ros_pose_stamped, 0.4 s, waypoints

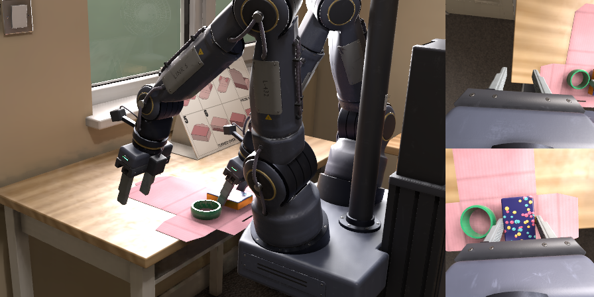R 316 -5 25, 42 0 -91, 0 -100 0, 68. L 345 307 124, 34 0 -94, 0 -100 0, 55. Base. Camera -459 1104 609, 56 -77 -32, -80 -60 3
right_pose: {position: {x: 0.3156, y: -0.0052, z: 0.0248}, orientation: {x: 0.976, y: 0.002, z: 0.217, w: 0.002}}
right_gripper: {position: 0.0683}
left_pose: {position: {x: 0.3446, y: 0.3070, z: 0.1243}, orientation: {x: -0.985, y: 0.000, z: -0.171, w: 0.000}}
left_gripper: {position: 0.0547}
base: {forward: 0.0000, left: 0.0000, turn_left: 0.000}

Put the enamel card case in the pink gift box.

right_pose: {position: {x: 0.3157, y: -0.0050, z: 0.0200}, orientation: {x: 0.976, y: 0.001, z: 0.217, w: 0.002}}
right_gripper: {position: 0.0833}
left_pose: {position: {x: 0.3448, y: 0.3069, z: 0.1243}, orientation: {x: -0.985, y: 0.001, z: -0.172, w: 0.000}}
base: {forward: 0.0001, left: 0.0002, turn_left: 0.000}
